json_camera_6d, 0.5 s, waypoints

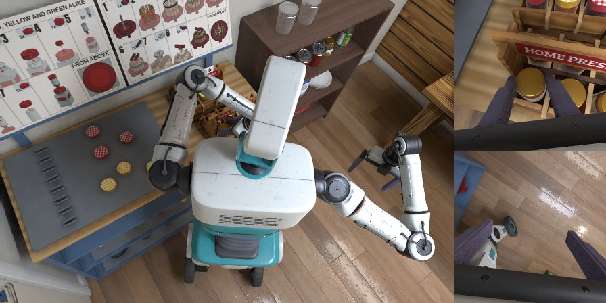R 538 103 1186, -8 47 88, 84 50 -20, 128. L -9 -102 1332, -55 5 83, 58 -69 43, 50. Base. Camera 2054, 8 -48 -88
{"right": {"position": [0.538, 0.103, 1.186], "rotation": [0.536, -0.721, 0.439, 0.840, 0.505, -0.198], "gripper": 0.128}, "left": {"position": [-0.009, -0.102, 1.332], "rotation": [-0.601, -0.718, -0.352, 0.578, -0.694, 0.429], "gripper": 0.050}, "base": [0.000, 0.000, 0.000]}

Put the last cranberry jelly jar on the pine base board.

{"right": {"position": [0.538, 0.103, 1.186], "rotation": [0.536, -0.721, 0.439, 0.840, 0.505, -0.198], "gripper": 0.128}, "left": {"position": [-0.011, -0.098, 1.339], "rotation": [-0.599, -0.718, -0.353, 0.578, -0.694, 0.430], "gripper": 0.041}, "base": [0.000, 0.000, 0.000]}
